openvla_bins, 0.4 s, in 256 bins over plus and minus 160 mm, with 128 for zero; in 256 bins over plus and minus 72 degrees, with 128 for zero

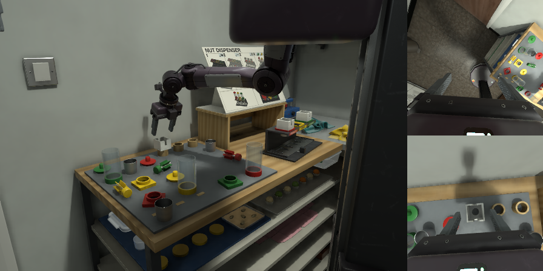R -161 -21 1082, -24 80 55, 75 -21 63, 68. L -367 -169 405, 1 96 29, 34 -28 90, 110. Base. Camera 411, -1 -96 -30

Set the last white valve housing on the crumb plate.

126 129 128 128 128 128 159 128 128 128 128 128 128 255 128 128 128
